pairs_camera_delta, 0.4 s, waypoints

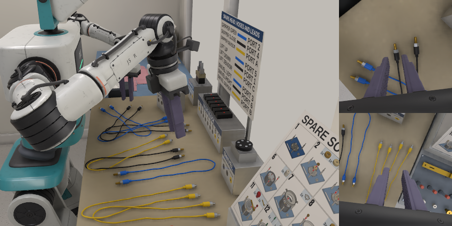R 19 41 829, 18 85 49, 39 40 -83, 27. L -194 -71 1528, 1 87 50, 96 13 -24, 27. Base. Camera 1497, 1 -90 -43

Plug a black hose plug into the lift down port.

R: position x=+0 y=+0 z=+0 | L: position x=+2 y=+42 z=+17 rotation rx=+0.1 ry=+0.3 rz=-0.6
